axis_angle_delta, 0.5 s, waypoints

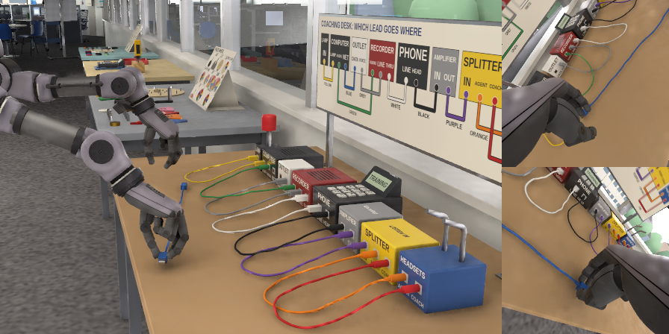R 638 -238 828, 2 -17 -98, 99 11 0, 10, tips 15 34 124, 22 60 126, 5 59 125, -12 43 55, -28 40 51. L 554 247 881, -12 12 -99, -97 19 14, 29, tips 15 -25 125, 22 -69 125, 5 -69 125, -11 -40 66, -27 -38 60. Base. Camera 827 -1345 1291, -2 97 -26, 100 2 0

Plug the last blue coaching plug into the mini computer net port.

right position: 0.0 -0.1 0.0; gripper: 0.0; thumb: 0.3 2.1 -0.8; index: -0.1 -1.2 -0.5; middle: 0.0 -1.2 -0.6; ring: 0.0 0.0 0.0; little: 0.0 -0.1 0.1
left position: 6.1 2.3 -0.6; rotation: 0.20 -0.38 0.90 22.0; gripper: 2.9; thumb: 0.0 0.0 0.0; index: 0.0 0.0 0.0; middle: 0.0 0.0 0.0; ring: 0.0 0.0 0.0; little: 0.0 0.0 0.0
base: 0.0 0.0 0.0
